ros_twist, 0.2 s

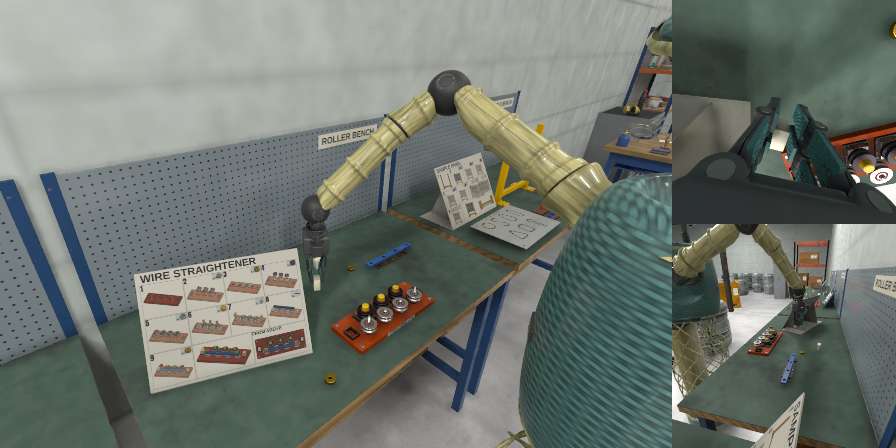R 785 -222 124, 1 -1 -100, -80 -59 0, 19. Base. Camera 290 603 808, 41 -79 -46, -88 -47 2

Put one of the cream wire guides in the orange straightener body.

twist: {linear: {x: -0.179, y: 0.096, z: 0.004}, angular: {x: 0.00, y: 0.01, z: 0.70}}
gripper: {position: 0.009}
cmd_vel: {linear: {x: 0.000, y: 0.000}, angular: {z: 0.00}}
